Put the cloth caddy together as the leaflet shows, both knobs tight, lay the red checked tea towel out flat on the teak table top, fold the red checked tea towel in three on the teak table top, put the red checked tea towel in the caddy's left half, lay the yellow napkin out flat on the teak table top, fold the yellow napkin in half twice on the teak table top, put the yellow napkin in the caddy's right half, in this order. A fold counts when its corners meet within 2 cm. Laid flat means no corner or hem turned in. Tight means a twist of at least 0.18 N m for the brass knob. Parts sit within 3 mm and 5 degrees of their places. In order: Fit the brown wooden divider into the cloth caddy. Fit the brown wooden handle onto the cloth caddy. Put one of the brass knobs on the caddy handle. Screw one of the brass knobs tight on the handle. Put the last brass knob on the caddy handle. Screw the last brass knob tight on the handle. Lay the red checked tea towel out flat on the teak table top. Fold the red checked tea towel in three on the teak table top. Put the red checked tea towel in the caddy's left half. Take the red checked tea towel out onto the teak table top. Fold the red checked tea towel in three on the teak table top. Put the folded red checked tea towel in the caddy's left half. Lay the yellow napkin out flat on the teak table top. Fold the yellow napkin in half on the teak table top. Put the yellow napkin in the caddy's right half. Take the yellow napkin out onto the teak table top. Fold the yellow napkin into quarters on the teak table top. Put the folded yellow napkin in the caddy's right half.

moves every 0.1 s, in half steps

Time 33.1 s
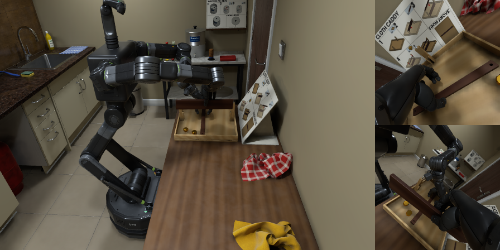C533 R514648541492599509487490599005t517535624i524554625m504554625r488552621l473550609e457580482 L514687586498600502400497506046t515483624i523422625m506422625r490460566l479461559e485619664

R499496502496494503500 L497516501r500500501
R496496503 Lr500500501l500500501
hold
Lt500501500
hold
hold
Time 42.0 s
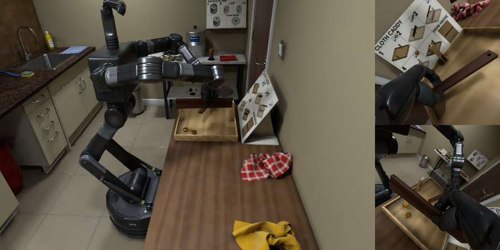C533 R514648546492599507486492599004t516535624i523554625m504554625r488551621l473551609e458581484 L528679613498600502411497545018t515467623i523434625m506434625r490457556l478458551e472610692

R496504550499506497500 L519490546500530500500
R496506555499508497500 L520490544500530500500
R497508557499508497500 L520490544500530500500
R497508557499508497500m501497499l500498499 L518490543500528500500
R499508558499506497500 L518490543498528499500
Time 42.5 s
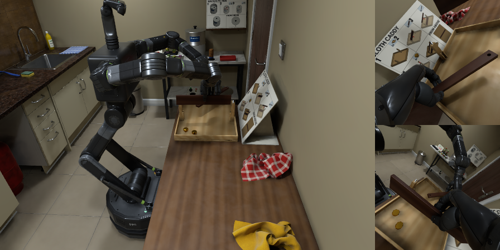C533 R514650560494600507493493599004t516535624i523554625m505554625r488551621l473550609e461580489 L533677624498600502425497566018t515467623i523434625m506434625r490457556l478458551e467607698

R500508556499506497500 L517492541500528500500
R503508556499508497500 L516494535501528498500
R506510553499508497500 L514496530501526498500
R509512552499506497500 L510498523498520499500e499506502
R510512550501504498500 L505500516500514500500
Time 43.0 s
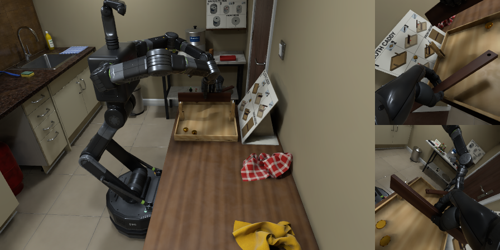C533 R516654574496600506498494600004t516535624i523554625m505554625r488551621l473550608e466579498 L537676632499600502440498580018t515467623i523434625m506434625r490457556l478458551e465609700

R512514551 L503496508500508500500
R514512550
R512514547
R507512542 L496498498
R506510532
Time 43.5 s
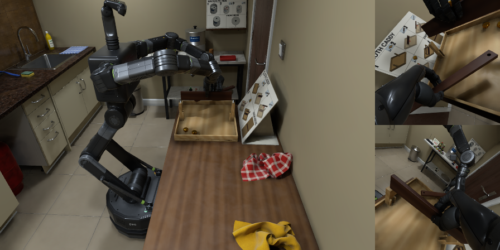C533 R519657586496600506498494600004t516535624i523554625m505554625r488551621l473550608e471583508 L537676633499600502442498581018t515467623i523434625m506434625r490457556l478458551e465609700

R504508522e511520517
R501504512
hold
hold
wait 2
R497498496
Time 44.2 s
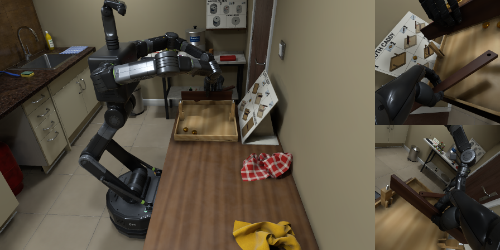C533 R520659588496600506498494600004t516535624i523554625m505554625r488551621l473550608e472585510 L537676632499600502442498581018t515467623i523434625m506434625r490457556l478458551e465609700

R497498494
hold
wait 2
Rl502498499
R498498499
R499500497498500499500
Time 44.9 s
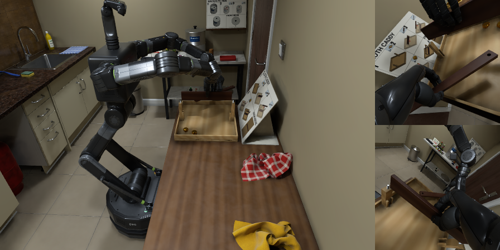C533 R520659588496600506499494600004t516535624i523554625m505554625r488551621l474550608e472585509 L537676633499600502442498581018t515467623i523434625m506434625r490457556l478458551e465609700

R499504497
R499506497497500501500l501499500e504514502
R497508496497500501500
R497508496497500501500
R498506499e504512502
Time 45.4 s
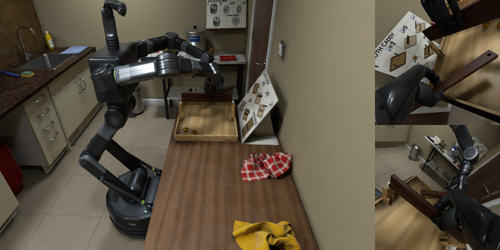C533 R520661587496600504498496600004t516535624i523554625m505554625r488551621l474550609e472587510 L537676632499600502442498581018t515467623i523434625m506434625r490457556l478458551e465609700

R497508501
R498510499
R497510496
R496510498
R498510499
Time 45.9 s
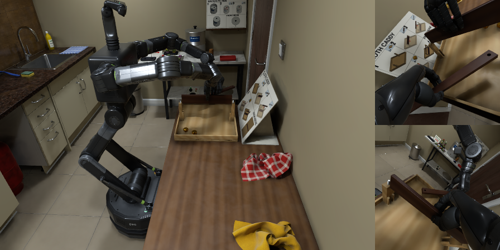C533 R520664588496600504498496600004t516535624i523554625m505554625r488551621l474550609e473590510 L537676632499600502442498581018t515467623i523434625m506434625r490457556l478458551e465609700

R498510499
R498508499
R496508498
R496510498
R496510498
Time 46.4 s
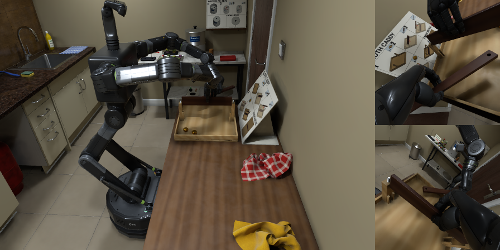C533 R520667588496600504498496600004t516535624i523554625m505554625r488551621l474550609e474592510 L537676633499600502442498581018t515467623i523434625m506434625r490457556l478458551e465609700

R496510498
R498510499
R498510499
R498508499
R496510498
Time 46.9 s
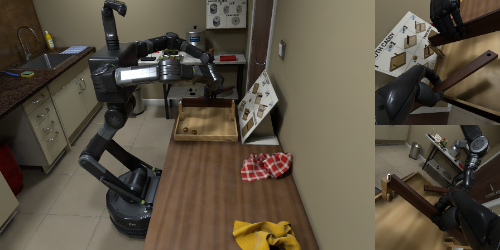C533 R520670588496600504498496600004t516535624i523554625m505554625r488551621l474550609e474594510 L537676633499600502442498581018t515467623i523434625m506434625r490457556l478458551e465609700

R496510498
R498510499
R498508499
R498508499
R496508498
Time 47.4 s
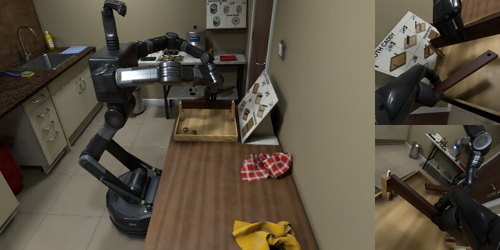C533 R520674588496600504498496600004t516535624i523554625m505554625r488551621l474550609e474596511 L537676633499600502442498581018t515467623i523434625m506434625r490457556l478458551e465609700

R496510498
R496510498t501527488l500498499
R499508497
R499504497
R498502499
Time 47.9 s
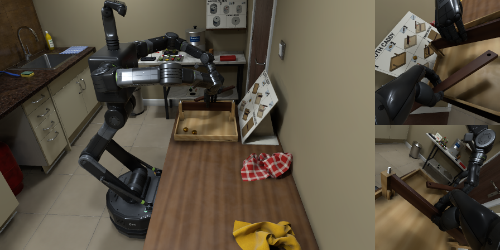C533 R520676588496600504498496600004t516535624i523554625m505554625r488551621l473549608e475597511 L537676632499600502442498581018t515467623i523434625m506434625r490457556l478458551e465609700

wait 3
R496498498
hold
R496498498500498500500
R498498499
R497498501500498500500
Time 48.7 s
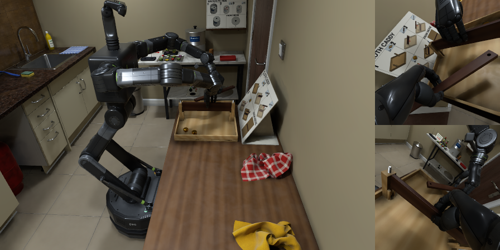C533 R520677588496600504498496600004t516535624i523554625m505554625r488551621l473549608e475598511 L537676632499600502442498581018t515467623i523434625m506434625r490457556l478458551e465609700

R496500500
hold
R496502498
R496504498
R496504498
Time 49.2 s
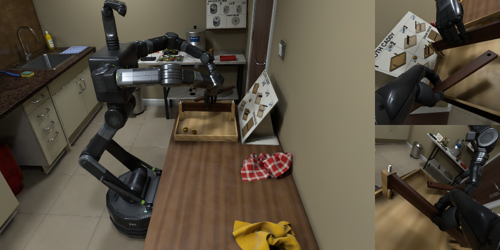C533 R520678588496600504497496600004t516535624i523554625m505554625r488551621l473549608e475598511 L537676632499600502442498581018t515467623i523434625m506434625r490457556l478458551e465609700

R496504498500498500500
R496506498
R496506498
R496504498
R496494498
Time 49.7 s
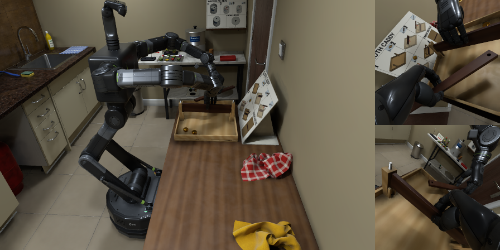C533 R520679588496600503496496600004t516535624i523554625m505554625r488551621l473549608e475600512 L537676633499600502442498581018t515467623i523434625m506434625r490457556l478458551e465609700

hold
R496492498
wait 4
R498498499
R498500499
R498502499l502499499
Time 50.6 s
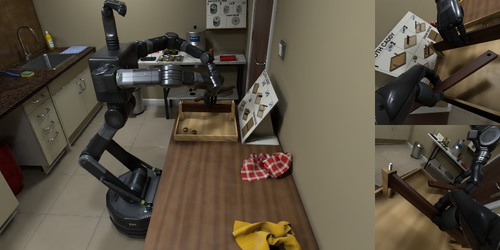C533 R520679588496600503496496600004t516535624i523554625m505554625r488551621l473549608e475600512 L537676633499600502442498581018t515467623i523434625m506434625r490457556l478458551e465609700

R499502497
R499504497
R499504497
R498504499l501500500
R498502499
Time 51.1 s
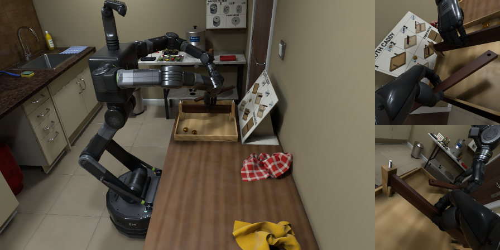C533 R520681588496600503496496600004t516535624i523554625m505554625r488551621l475550608e475601512 L537676632499600502442498581018t515467623i523434625m506434625r490457556l478458551e465609700

R498502499
R496504498
R496506498l499500500 Lt502474489i499514496m499512496
R496508498
R498508499
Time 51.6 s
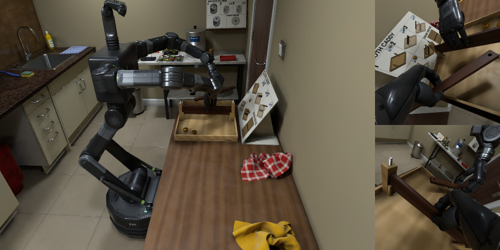C533 R520683588496600503497496600004t516535624i523554625m505554625r488551621l474550608e476602512 L537676632499600502442498581018t515467623i523434625m506434625r490457556l478458551e465609700

R498508499
R498508499
R496508498
R496508498
R496508498
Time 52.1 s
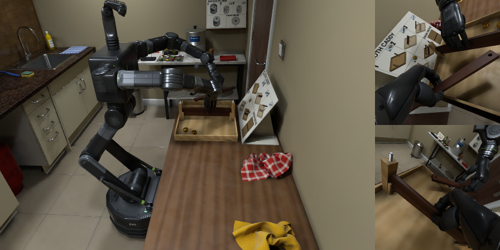C533 R520685588496600503496496600004t516535624i523554625m505554625r488551621l474550608e476604513 L537676632499600502442498581018t515467623i524434625m506433626r490457556l478458551e465609700

R496508498
R496508498
R496508498
R498508499
R498508499
